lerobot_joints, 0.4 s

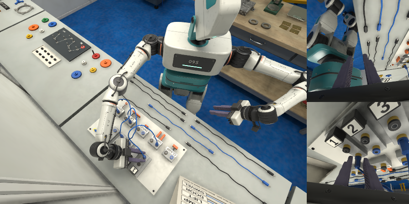R joints 89 22 -107 28 -36 88 78, 603 -174 919, -15 62 -77, -97 -23 1, 28. L joints 100 69 -97 118 -45 79 -76, 299 165 1006, -35 -57 -74, 86 -52 -1, 28. Torso joints 350. Base. Camera 737 -93 1767, -48 -9 -87, -19 98 0
{"right_j1.pos": 88.5, "right_j2.pos": 22.1, "right_j3.pos": -106.8, "right_j4.pos": 28.0, "right_j5.pos": -36.1, "right_j6.pos": 88.3, "right_j7.pos": 78.0, "right_grip.pos": 22, "left_j1.pos": 100.2, "left_j2.pos": 69.5, "left_j3.pos": -97.3, "left_j4.pos": 118.2, "left_j5.pos": -45.0, "left_j6.pos": 78.8, "left_j7.pos": -76.4, "left_grip.pos": 22, "t1.pos": 350.1, "forward.pos": 0.0, "left.pos": 0.0, "turn_left.pos": 0.0}

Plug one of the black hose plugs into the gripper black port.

{"right_j1.pos": 90.8, "right_j2.pos": 21.8, "right_j3.pos": -106.5, "right_j4.pos": 25.2, "right_j5.pos": -36.4, "right_j6.pos": 91.7, "right_j7.pos": 77.8, "right_grip.pos": 22, "left_j1.pos": 98.3, "left_j2.pos": 63.4, "left_j3.pos": -96.6, "left_j4.pos": 111.1, "left_j5.pos": -44.4, "left_j6.pos": 78.2, "left_j7.pos": -77.7, "left_grip.pos": 22, "t1.pos": 350.2, "forward.pos": -0.1, "left.pos": 0.0, "turn_left.pos": 0.0}
